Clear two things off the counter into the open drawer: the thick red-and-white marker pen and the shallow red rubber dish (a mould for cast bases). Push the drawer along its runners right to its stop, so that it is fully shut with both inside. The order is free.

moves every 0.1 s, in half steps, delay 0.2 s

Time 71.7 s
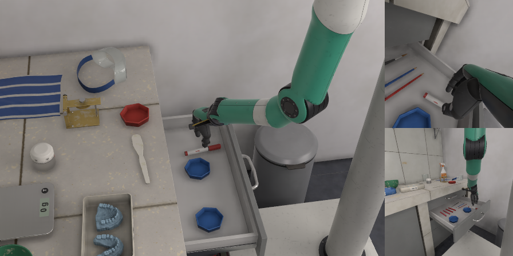C544 R514850594501600500469500595034t521531653i530585654m506585655

R498432487499492502500t500483500i500516500m500516500
R498422485500490500500t500482500i500517500m500517500
R494416484500490500500t500482500i500517500m500517500
R493416481498490499500t500482500i500517500m500518500
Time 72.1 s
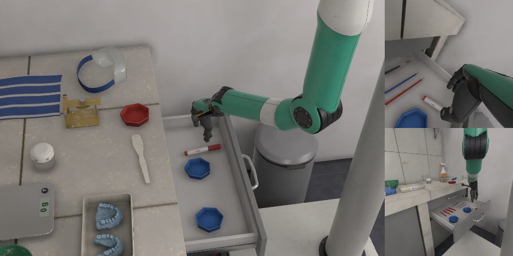C544 R514837592500600500464500593064t521516654i530600654m506600655

R494418479498488499500t500483500i500518500m500518500
R492420477498488499500t500488499i500512500
R488420476498490499500
R485418475500490500500
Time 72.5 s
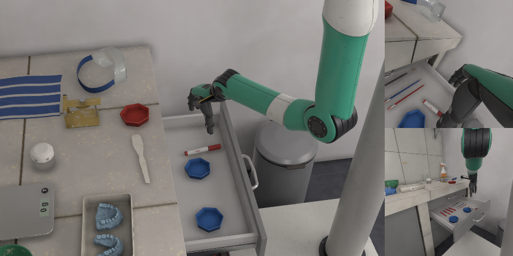C544 R512818587500600500456500590110t521493654i530625655m506623655

R485416473500488500500
R479416471498488499500
R474418469498490499500
R467422469498490499500
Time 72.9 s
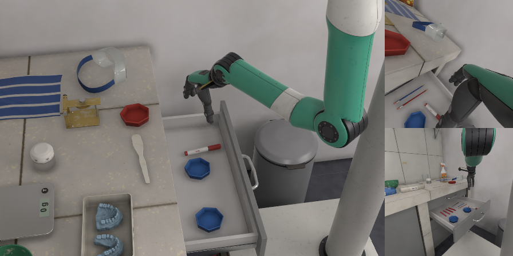C544 R509799582500600501449499586116t521490653i530626655m506626655

R462430468498490499500
R456442466498490499500
R451454467498488499500
R441460468498488499500
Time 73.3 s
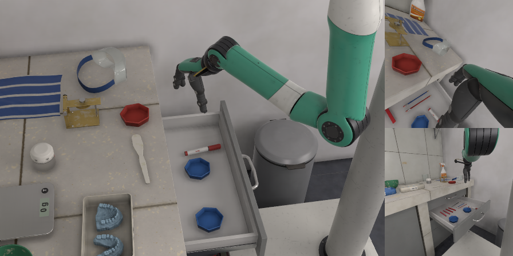C544 R502783574500600501442499581116t521490653i530626655m506626655

R431464467498490499500
R420472466499492502500
R416482467499492502500
R419492470498492499500
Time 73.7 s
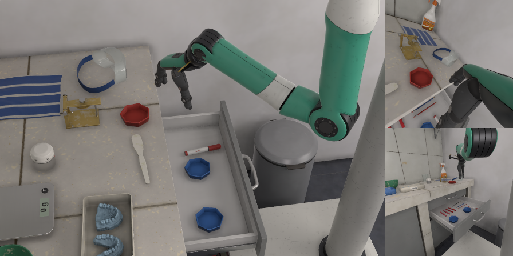C544 R488774567500600500436500576116t521490653i530626655m506626655

R426504474498494499500
R433516478
R441524482
R455526489
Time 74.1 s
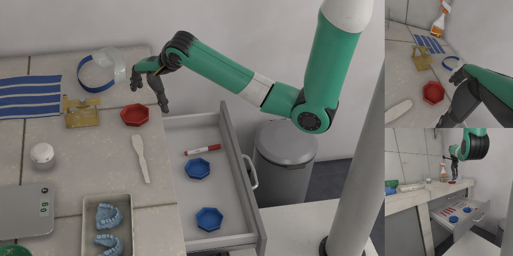C544 R471774560501600500432501573116t521490653i530626655m506626655

R469520493
R484510497
R496502499
hold
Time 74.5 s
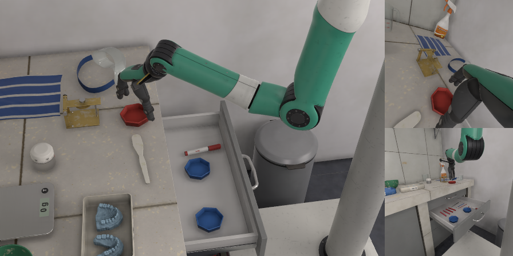C544 R462779558501600500432501573116t521490653i530626655m506626655

hold
R500512500
R500524500
R502530499
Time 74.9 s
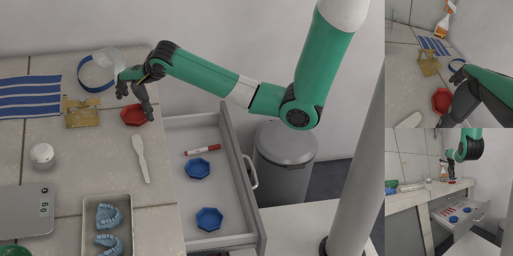C544 R462779557500600500432500573116t521490653i530626655m506626655

R502528499
R500526500
R498524499
R501518498
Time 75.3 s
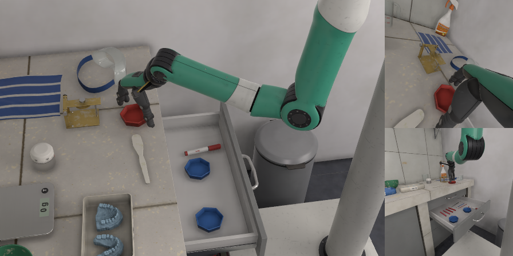C544 R462786557501600500432501573116t521490653i530626655m506626655

R501510498
R500506500
hold
hold
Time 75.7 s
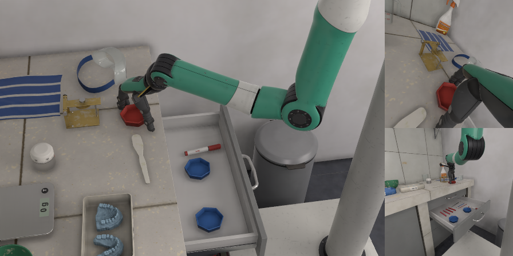C544 R462789557500600500432500573116t521490653i530626655m506626655

hold
Rt500507501i500497500m500496500
hold
Rt500506500i500497499
Rt500503500i500496500m500496500
Rt500503500i500495500m500496500
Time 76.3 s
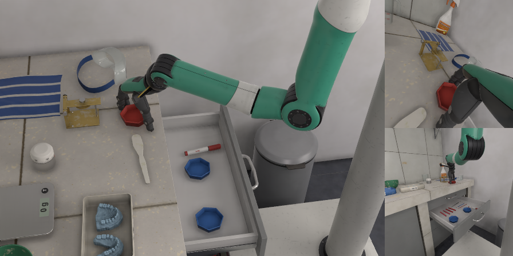C544 R462789557500600500432500573108t521495654i530623655m506624655

Rt500504500i500494500m500496500
Rm500496500
Rt500503500i500495500m500496500
Rt500503500i500495500m500496500
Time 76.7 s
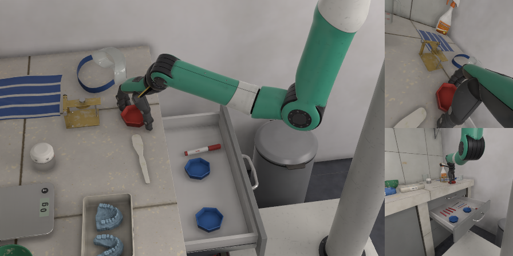C544 R462789557500600500432500573098t521499654i530618655m506619655

Rt500504500i500494500m500496500
Ri500495500m500495500
Rt500498500i500499500m500495500
Rt500498500m500495500
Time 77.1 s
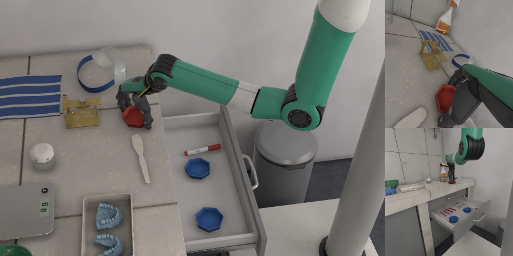C544 R462789557500600500432500573089t521503654i530612654m506614655

Rt500500499i500499500m499500500
Rt500506500i500496500
Rt500511500i500494500m500499499
Rt500512501i500493500m500497499
